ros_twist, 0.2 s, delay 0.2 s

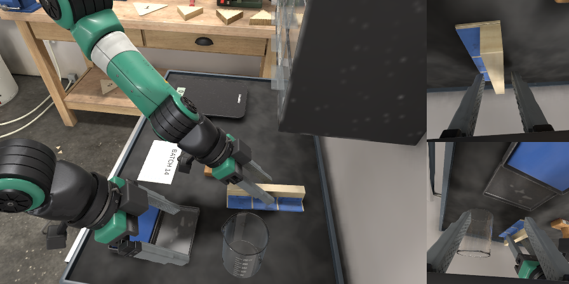R 304 -75 66, 57 23 -79, -38 92 0, 80. L 455 62 30, 70 7 -71, -9 100 0, 40. Camera 394 -286 491, -10 71 -70, 99 15 1

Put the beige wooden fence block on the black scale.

right_twist: {linear: {x: 0.000, y: 0.000, z: 0.000}, angular: {x: 0.00, y: 0.00, z: 0.00}}
right_gripper: {position: 0.080}
left_twist: {linear: {x: 0.001, y: 0.001, z: 0.002}, angular: {x: 0.00, y: 0.00, z: 0.00}}
left_gripper: {position: 0.000}
